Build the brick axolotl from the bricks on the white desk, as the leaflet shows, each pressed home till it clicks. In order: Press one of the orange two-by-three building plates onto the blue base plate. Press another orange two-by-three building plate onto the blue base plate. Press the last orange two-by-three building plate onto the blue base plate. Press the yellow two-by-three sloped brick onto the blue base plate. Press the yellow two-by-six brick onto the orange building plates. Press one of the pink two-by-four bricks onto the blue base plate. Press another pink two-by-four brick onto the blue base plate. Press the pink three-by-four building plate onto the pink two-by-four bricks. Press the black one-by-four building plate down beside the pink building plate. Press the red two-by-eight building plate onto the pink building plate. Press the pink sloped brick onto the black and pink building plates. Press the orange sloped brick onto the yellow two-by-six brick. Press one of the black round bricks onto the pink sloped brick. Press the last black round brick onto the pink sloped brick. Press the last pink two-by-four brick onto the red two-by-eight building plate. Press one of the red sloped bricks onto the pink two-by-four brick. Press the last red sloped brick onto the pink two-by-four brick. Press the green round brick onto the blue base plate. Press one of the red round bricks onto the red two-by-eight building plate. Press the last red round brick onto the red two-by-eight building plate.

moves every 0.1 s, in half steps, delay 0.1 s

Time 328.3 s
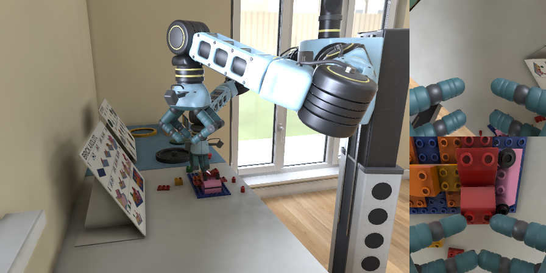C516 R497608516492600498523500403020t519483609i519518609m481507604r481493604e539530579 L496546408500600500409500541022t519519609i519481609m481481609r481519609e555517367

R502508504
R500504504
R500500504
hold
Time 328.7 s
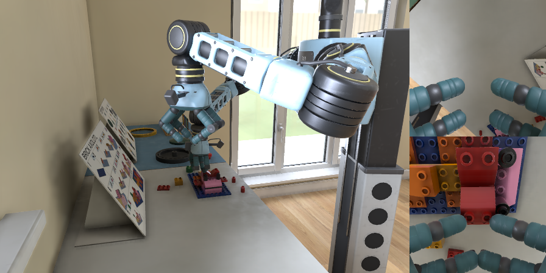C516 R497608516492600498523499403020t519482609i519518609m481507604r481493604e539530579 L497546408499600500409500541022t519519609i519481609m481481609r481519609e555517367

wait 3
Rt500506497i500489492m500499499
Rt500502499i500496498r500501500
Rt500499500i500501500m500501500r500499500
Rt500496500i500504500m500503500r500497500
Rm500504500r500496500
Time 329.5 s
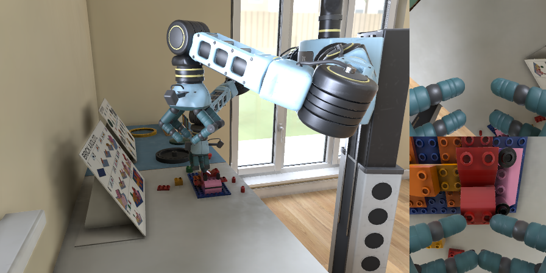C516 R497608516492600498523500403022t519481609i519519609m481508604r481492604e540530579 L496546408499600500409500541022t519519609i519481609m481481609r481519609e555517367

Rm500503500r500497500
Rt500501500i500499500m500507502r500493502
Ri500498500m500508503r500492503
R502496500m500507504r500493504
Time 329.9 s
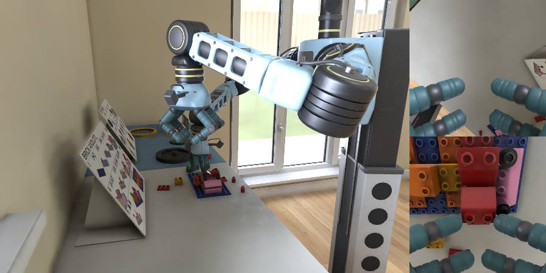C516 R497608516492600498523500403025t519480609i519521609m481514606r481486606e540530579 L496546408499600500409500541022t519519609i519481609m481481609r481519609e555517367

R502490500m500505503r500495503
R504486502t500505500i500495500m500499502r500501502
R513486505500498502500t500502499i500497499m500498500r500502500
R523490507500498504500t500504500i500496500m500497501r500503501
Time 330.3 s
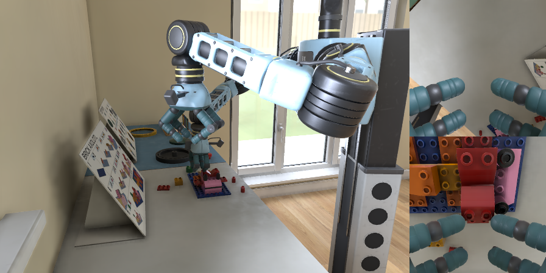C516 R497606516492600498523500403018t519483609i519517609m481516608r481483608e540530580 L496546408500600500409500541022t519519609i519481609m481481609r481519609e555517367

R521502506500500504500t500503499i500496498m500496499r500503499
R514512502t500500501i500499500m500500501r500500501e502498504
R506518501t500500501i500499500r500500501
R502518500t500500501i500500501m500501501
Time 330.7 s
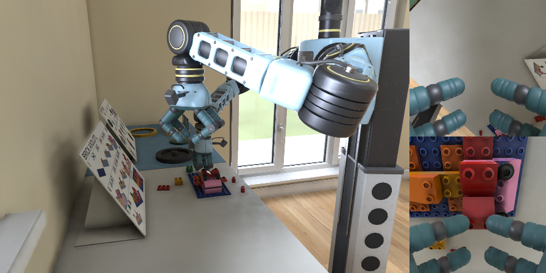C516 R499607517490599498523500403014t519485609i519515608m481515609r481485609e541529581 L496546408499600500409500541022t519519609i519481609m481481609r481519609e555517367

R502518500
R500522502
R500524502i500501502
R498526500
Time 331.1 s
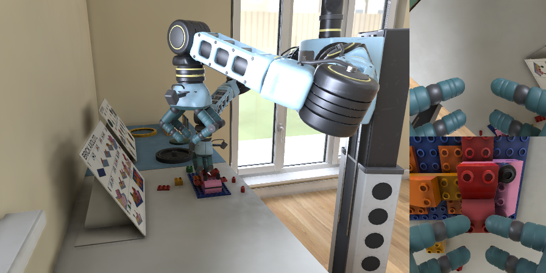C516 R500609517490599498523500403012t519486607i519514607m481515609r481485609e540530580 L497546408499600500409500541022t519519609i519481609m481481609r481519609e555517367

R498528500t500498502i500501503
R498524502t500498503
R500508502t500497505i500502505
R500490502i500502506
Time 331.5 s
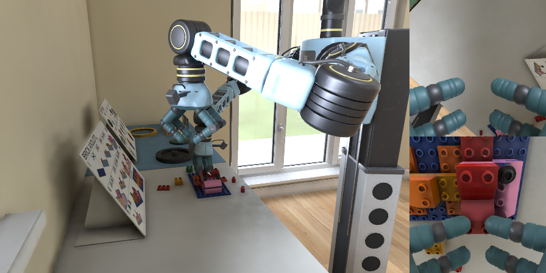C516 R500609517491600498523500403011t519486606i519514606m481515609r481485609e540530580 L497546408499600500409499541022t519519609i519481609m481481609r481519609e555517367

R500482502t500497505i500503506
R500478502t500497504i500503505
R502478502
R504480502t500495499i500505499m500505500r500495500
